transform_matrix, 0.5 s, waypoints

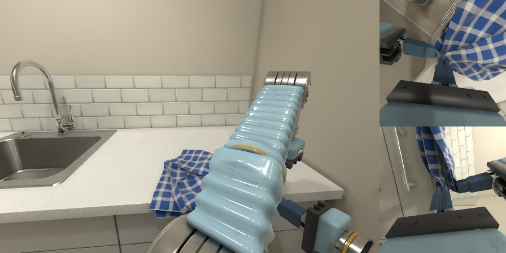R 221 398 912, -37 93 -7, -2 7 100, 3. L 214 429 960, 11 16 -98, -49 87 9, 2. Camera -20 95 1203, 9 95 -29, 100 -9 0
right matrix: -0.929 -0.025 -0.369 0.221 -0.370 0.066 0.927 0.398 0.001 0.998 -0.070 0.912; gripper: 0.003
left matrix: -0.867 -0.486 0.110 0.214 -0.467 0.870 0.159 0.429 -0.173 0.087 -0.981 0.960; gripper: 0.002

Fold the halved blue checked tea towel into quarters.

right matrix: -0.927 -0.028 -0.373 0.221 -0.374 0.062 0.925 0.398 -0.002 0.998 -0.068 0.912; gripper: 0.000
left matrix: -0.937 -0.305 0.173 0.218 -0.268 0.941 0.207 0.403 -0.226 0.148 -0.963 0.981; gripper: 0.000
